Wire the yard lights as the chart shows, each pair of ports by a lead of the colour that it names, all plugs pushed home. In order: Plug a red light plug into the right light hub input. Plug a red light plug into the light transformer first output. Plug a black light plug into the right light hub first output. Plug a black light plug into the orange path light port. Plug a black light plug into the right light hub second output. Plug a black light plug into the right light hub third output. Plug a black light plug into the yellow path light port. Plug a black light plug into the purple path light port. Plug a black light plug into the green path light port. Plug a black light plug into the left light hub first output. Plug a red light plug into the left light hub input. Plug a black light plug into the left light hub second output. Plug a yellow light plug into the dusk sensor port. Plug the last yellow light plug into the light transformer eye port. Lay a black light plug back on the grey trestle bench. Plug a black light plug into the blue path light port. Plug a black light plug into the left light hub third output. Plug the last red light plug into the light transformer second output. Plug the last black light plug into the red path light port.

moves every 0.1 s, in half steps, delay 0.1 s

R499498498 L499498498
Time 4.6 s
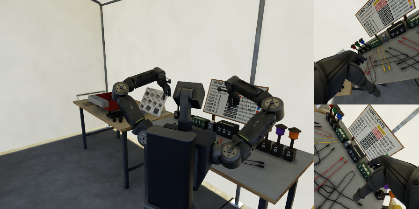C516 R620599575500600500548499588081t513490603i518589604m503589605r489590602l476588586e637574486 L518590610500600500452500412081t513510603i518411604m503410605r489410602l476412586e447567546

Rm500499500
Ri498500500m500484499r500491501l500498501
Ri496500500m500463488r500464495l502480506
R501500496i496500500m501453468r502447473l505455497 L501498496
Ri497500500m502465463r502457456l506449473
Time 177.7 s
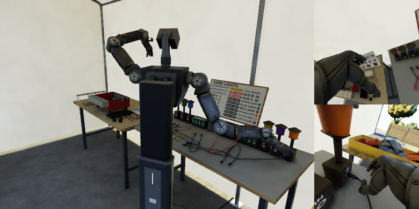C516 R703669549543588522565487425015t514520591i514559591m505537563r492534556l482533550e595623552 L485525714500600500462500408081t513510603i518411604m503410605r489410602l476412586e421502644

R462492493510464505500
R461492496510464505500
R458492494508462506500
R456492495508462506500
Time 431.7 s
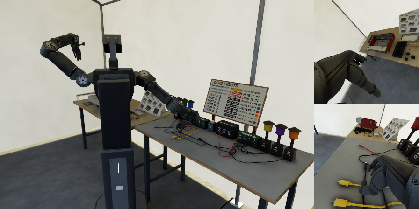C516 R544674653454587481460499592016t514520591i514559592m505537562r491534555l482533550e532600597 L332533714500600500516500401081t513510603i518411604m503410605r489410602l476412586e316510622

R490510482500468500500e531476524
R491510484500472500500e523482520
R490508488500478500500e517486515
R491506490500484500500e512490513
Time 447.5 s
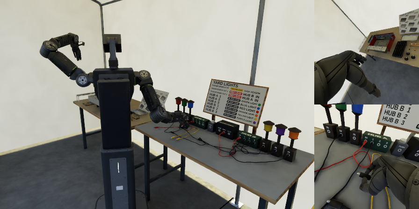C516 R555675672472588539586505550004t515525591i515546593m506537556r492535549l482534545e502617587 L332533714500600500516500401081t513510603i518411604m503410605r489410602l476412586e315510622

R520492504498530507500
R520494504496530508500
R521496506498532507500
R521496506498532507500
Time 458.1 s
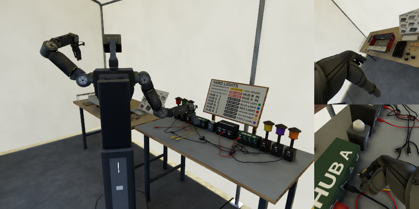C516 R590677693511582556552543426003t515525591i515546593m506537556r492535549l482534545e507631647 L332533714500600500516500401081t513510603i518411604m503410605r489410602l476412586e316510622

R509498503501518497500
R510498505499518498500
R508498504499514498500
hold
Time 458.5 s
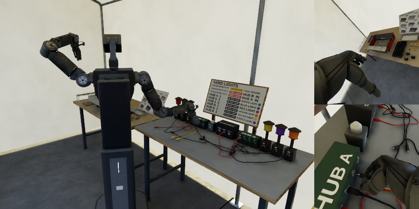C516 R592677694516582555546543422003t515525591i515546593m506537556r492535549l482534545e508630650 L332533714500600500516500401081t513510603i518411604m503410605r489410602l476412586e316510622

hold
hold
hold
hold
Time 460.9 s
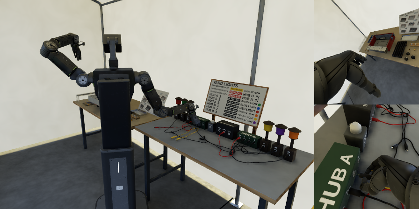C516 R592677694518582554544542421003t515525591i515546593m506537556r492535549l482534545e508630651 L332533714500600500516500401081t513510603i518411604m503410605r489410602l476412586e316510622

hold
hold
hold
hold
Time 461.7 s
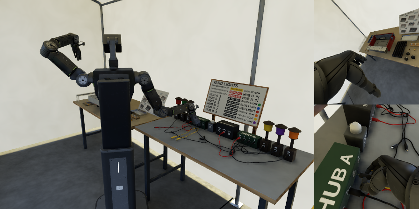C516 R592677694518582554544542421003t515525591i515546593m506537556r492535549l482534545e508630651 L332533714500600500516500401081t513510603i518411604m503410605r489410602l476412586e316510622

R500498500
R503496501
hold
R503498501
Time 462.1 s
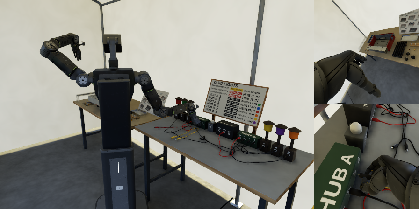C516 R592676694518582554544542421003t515525591i515546593m506537556r492535549l482534545e508630651 L332533714500600500516500401081t513510603i518411604m503410605r489410602l476412586e316510622

R503498501
R503498503
R503498501
R504498501
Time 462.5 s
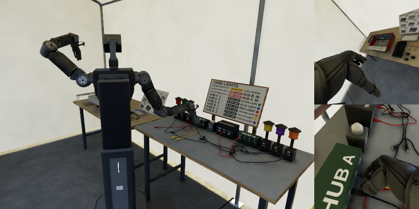C516 R593676695518582554544543421003t515525591i515546593m506537556r492535549l482534545e509629651 L332533714500600500516500401081t513510603i518411604m503410605r489410602l476412586e316510622

R504498501
R505498503
R505498503t500504498
R506498505t500505498i501492496
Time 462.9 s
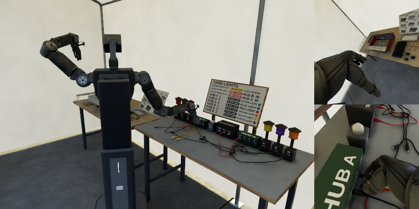C516 R593676695518582554544543421003t515526591i515546593m506537556r492535549l482534545e509629652 L332533714500600500516500401081t513510603i518411604m503410605r489410602l476412586e316510622

R506498505i502491495m500501499l500501499
R506498506t501506498m500501498r500500499
R506498506t501507497i502490494r500501498l500501498
R507500508m500500498
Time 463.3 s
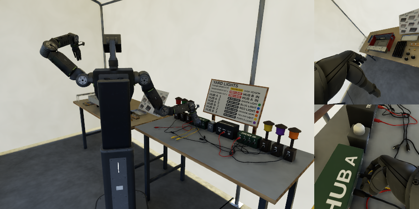C516 R594676696518582554544542421003t514526591i517546593m506538554r492535549l482535544e510628653 L332533714500600500516500401081t513510603i518411604m503410605r489410602l476412586e316510622

R497500499
R497500499i500490494r500500499
hold
hold
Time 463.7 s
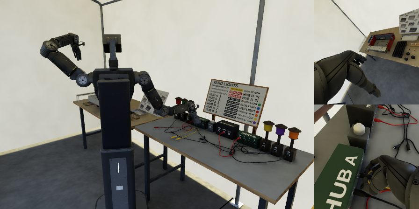C516 R594677696518582554544543421003t513526590i517546593m506538553r492536547l482535543e510628653 L332533714500600500516500401081t513510603i518411604m503410605r489410602l476412586e316510622

hold
hold
R497498499i500491494
R496498499t501502499i499498497m500499504r500499503l500500502
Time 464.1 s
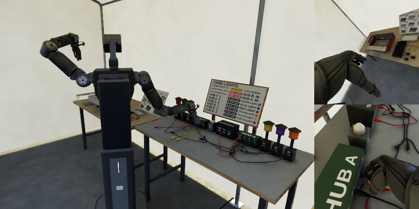C516 R594677696518582554544543421003t513526590i517546593m506538553r492536547l482535543e510628653 L332533714500600500516500401081t513510603i518411604m503410605r489410602l476412586e316510622

Rt501497500i498507498m499501506r500498507l501498504
R496496499t500495501i496511499m499499508r500499505l500499504
R492498494500496500500t500495501i498511499m500500506
R490498488500490500500t500498500i498506500r500500502l500500501
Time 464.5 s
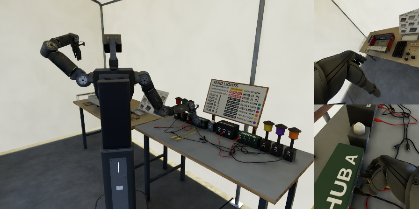C516 R593676696518582554544543421010t514522591i516554592m505537560r492534553l482534547e509629652 L332533715500600500516500401081t513510603i518411604m503410605r489410602l476412586e316510622

R486500483502486499500l500500501
R484502482502486499500i499499500l500500501
R485502486500488500500i500499500r500500501l500500501
R488500489500492500500l500499502
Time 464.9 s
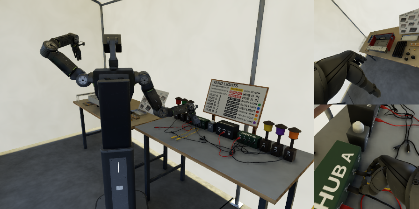C516 R591677694514582556550543425013t514521591i514558592m506537562r492534554l482534548e507630649 L332533714500600500516500401081t513510603i518411604m503410605r489410602l476412586e316510621

R492498494500494500500
hold
hold
R499500498
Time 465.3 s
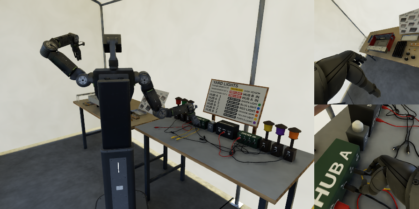C516 R589677693512582556552543426013t514521591i514557592m506537562r492534555l482533550e506631647 L332533714500600500516500401081t513510603i518411604m503410605r489410602l476412586e316510622

Rr500499501
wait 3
R501500497
Rt500503500i500497500
R503500497t500505500i500495500
hold
Ri501495500
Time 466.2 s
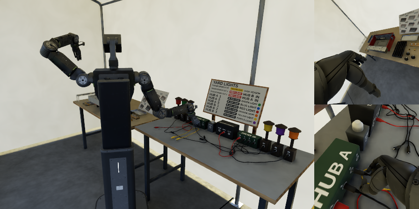C516 R590677693512582556552543426009t514524591i514555592m506537562r492533556l482533550e506631647 L332533714500600500516500401081t513510603i518411604m503410605r489410602l476412586e316510622

Ri501495500
Rt500501500i500495500
Rt500502500i500495500
Rt500503500i500497500
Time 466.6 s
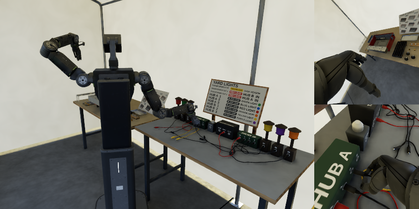C516 R590677693512582556552543426004t514527591i515549592m506537562r492533556l482533550e506631647 L332533714500600500516500401081t513510603i518411604m503410605r489410602l476412586e316510622

Rt500504500i500501500
Rt500504500
Rt500504500
Rt500504500
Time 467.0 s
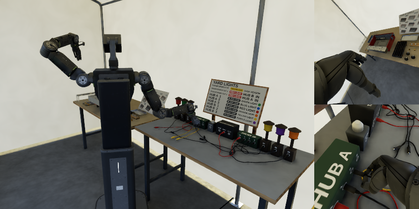C516 R590677693512582556552543426000t514530591i515549592m506537562r492533556l482533550e506631647 L332533714500600500516500401081t513510603i518411604m503410605r489410602l476412586e316510622

Rt500504500
Rt501501499i501497499
Rt501504497i501494497m500500498r500501498l501500499
Rt502507495i502491495m500500497r500500497l501500498
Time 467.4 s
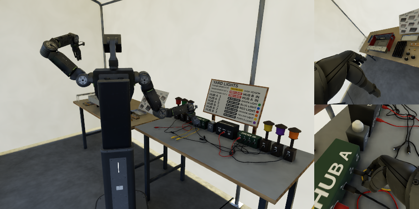C516 R590677693512582556552543426000t514533591i516549592m506537562r492533556l482533550e506631647 L332533714500600500516500401081t513510603i518411604m503410605r489410602l476412586e316510622

Rt502509494i502490494
Ri501491495m500500497r500500498l501500498
Rt501508496i500492496r500500498l501500498
Rt501507496i499493496m500500497r500500498
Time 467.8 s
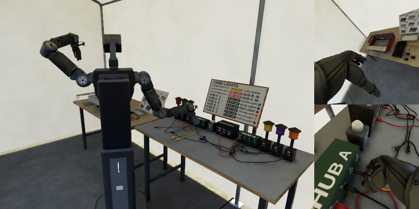C516 R590677693512582556552543426000t514533590i517548592m506537559r492534553l483533548e506631647 L332533714500600500516500401081t513510603i518411604m503410605r489410602l476412586e316510622

Rt501504498i501496498r500500498l500500498
Rm500500497r500500498l500500498
Rr500500498
Rr500501498l500501499
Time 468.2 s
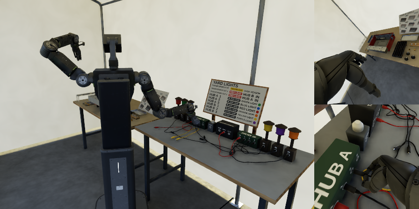C516 R590677693512582556553543426000t514533591i516548591m506537556r492533551l483533545e506631647 L332533714500600500516500401081t513510603i518411604m503410605r489410602l476412586e316510622

hold
R500498500
R501496502i500495498m500500499r499501499l500501499
R501496504t501505497
R504498505m500501499
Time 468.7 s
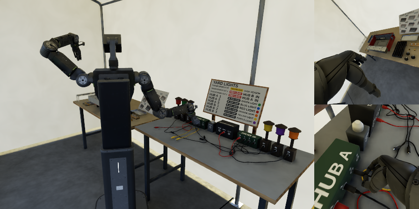C516 R590677693512582556552543426000t514533591i516548591m506537554r492534549l482534544e506631647 L332533714500600500516500401081t513510603i518411604m503410605r489410602l476412586e316510622

R506500505t502506497i501494497r500501499l500501499
R508500504t502507496
R508500506t502508496i501492496r500501499
R511500507t503508495i502492495
